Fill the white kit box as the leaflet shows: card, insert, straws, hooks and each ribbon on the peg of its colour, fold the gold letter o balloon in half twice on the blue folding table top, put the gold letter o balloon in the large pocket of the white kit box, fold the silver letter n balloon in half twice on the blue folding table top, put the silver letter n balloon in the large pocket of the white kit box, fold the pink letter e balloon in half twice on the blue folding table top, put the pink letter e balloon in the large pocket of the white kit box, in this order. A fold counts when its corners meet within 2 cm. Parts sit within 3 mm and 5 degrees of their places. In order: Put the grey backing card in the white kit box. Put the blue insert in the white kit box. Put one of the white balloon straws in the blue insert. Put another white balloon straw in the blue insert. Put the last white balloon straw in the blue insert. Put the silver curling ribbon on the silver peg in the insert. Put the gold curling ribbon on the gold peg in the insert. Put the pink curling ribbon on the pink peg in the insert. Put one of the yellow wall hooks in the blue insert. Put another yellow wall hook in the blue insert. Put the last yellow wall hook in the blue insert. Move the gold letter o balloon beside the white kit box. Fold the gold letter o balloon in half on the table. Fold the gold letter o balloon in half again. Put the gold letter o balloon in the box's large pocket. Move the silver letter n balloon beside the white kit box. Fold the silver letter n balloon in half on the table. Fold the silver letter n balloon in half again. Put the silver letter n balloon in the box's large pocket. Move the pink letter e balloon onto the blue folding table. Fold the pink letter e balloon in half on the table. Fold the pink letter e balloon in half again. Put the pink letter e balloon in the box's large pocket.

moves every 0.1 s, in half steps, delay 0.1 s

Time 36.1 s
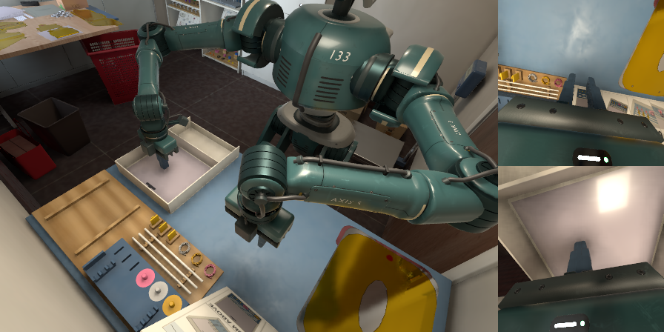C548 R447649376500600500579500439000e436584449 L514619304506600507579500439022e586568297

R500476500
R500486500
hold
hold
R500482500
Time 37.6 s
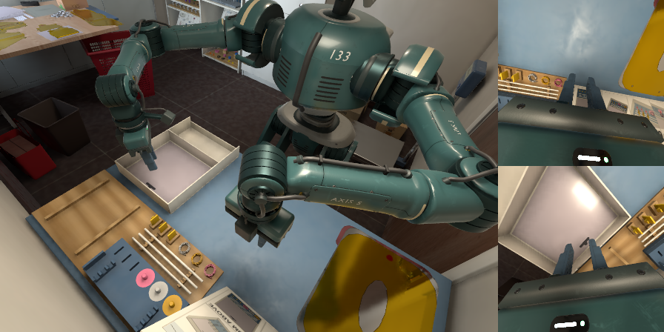C548 R446629357515599497517495402030e436579433 L514619304506600507579500439022e586568297

R498490443500560487500
R498490443500560487500
R496490445501562488500
R495490444498562489500
R494492441496562489500
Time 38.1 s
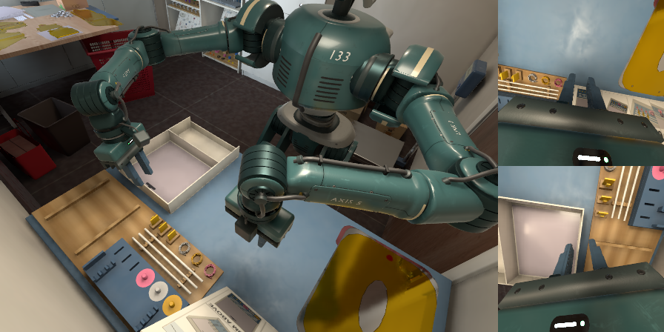C548 R445626341522597486459496409030e438580423 L514619304506600507579500439022e586567297

R494496441496562489500
R493498442493560492500
R490498443491560496500
R492500441490562497500
R490502440487562498500
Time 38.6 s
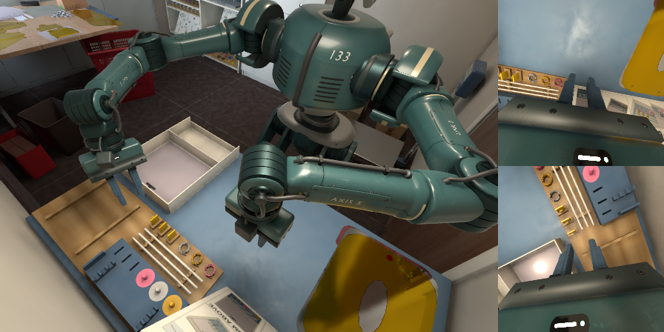C548 R443626325515593468415496448030e440581417 L514619304506600507579500439022e586567297

R489502442487562498500
R486502445487562498500
R488502443487560500500
R486502445487560500500
R486502445486562499500
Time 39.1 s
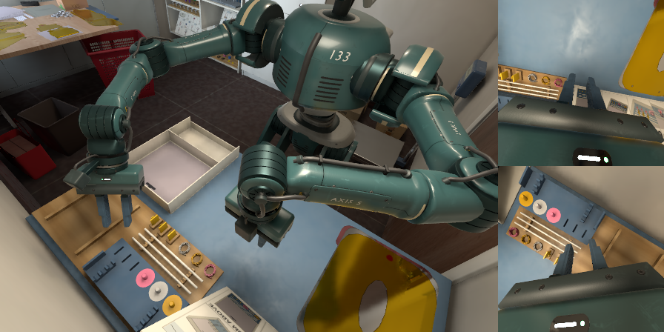C548 R439626309493588454400494504030e443582409 L514619304506600507579500439022e586567297

R487502448486562499500
R488502449487562500500
R489504452488558499500
R490510457488550499500
R492522474493532500500
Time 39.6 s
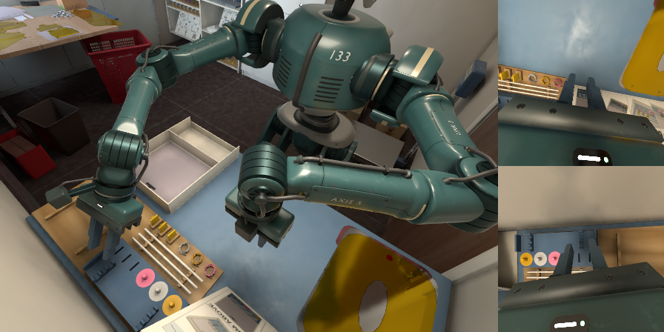C548 R436628296468583454417499556030e452582396 L514619304506600507579500439022e586567297

R497532488497516500500
R500522497
hold
hold
hold
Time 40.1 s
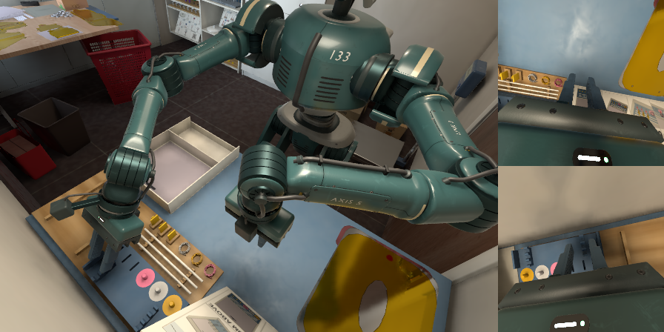C548 R436632294464582455421499562030e454584393 L514619304506600507579500439022e586567297

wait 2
R497514500
R494528498499500502500
R497534498
R498534499
R500530500
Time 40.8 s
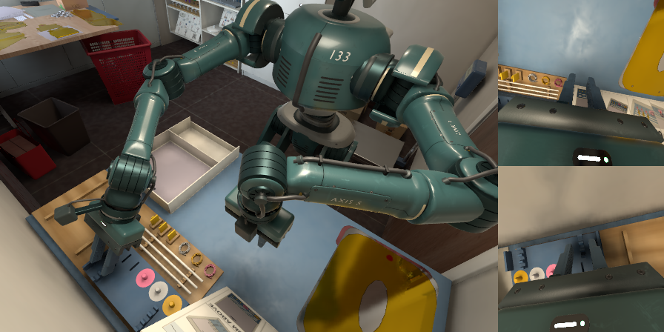C548 R435638294464582455421499562030e455587393 L514619304506600507579500439022e586568297

R500524500
hold
R500504500
hold
R500500500498500499470
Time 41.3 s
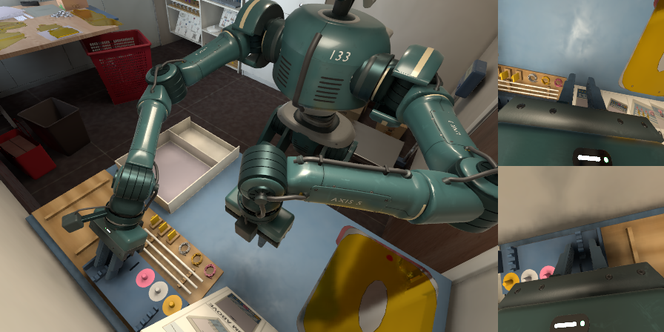C548 R435642294464582455421499562030e456589393 L514619304506600507579500439022e586568297

hold
R499500502500500500500
hold
hold
hold
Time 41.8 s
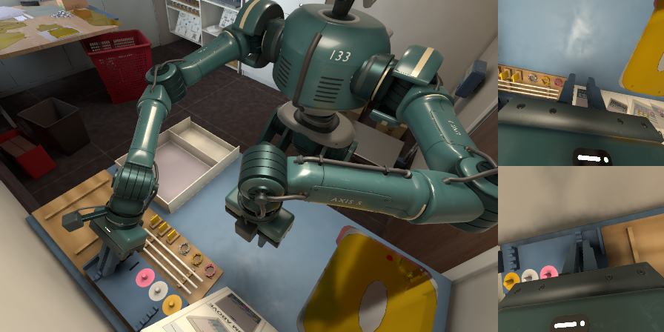C548 R435642294464581454421500561009e456589393 L514619304506600507579500439022e586568297

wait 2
R500486500
R500470500
R501456498
R500450500
R498452513
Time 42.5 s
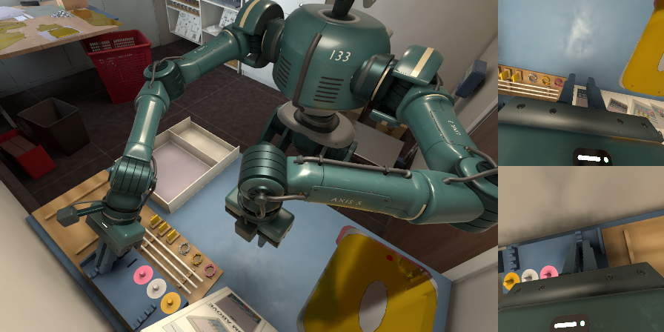C548 R435635294464581454421500561009e454585394 L514619304506600507579500439022e586568297

R496456529
R488470559
R484486585
R480496600
R480500603e455494596
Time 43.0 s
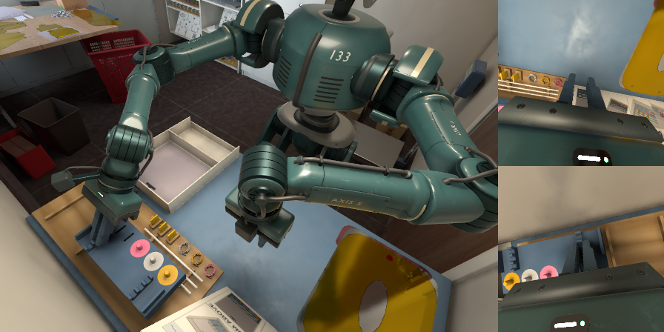C548 R432626309464581454421500561009e443583411 L514619304505600507579500439022e586568297

R482500604
R483500602
R482500601
R480498603
R482498604
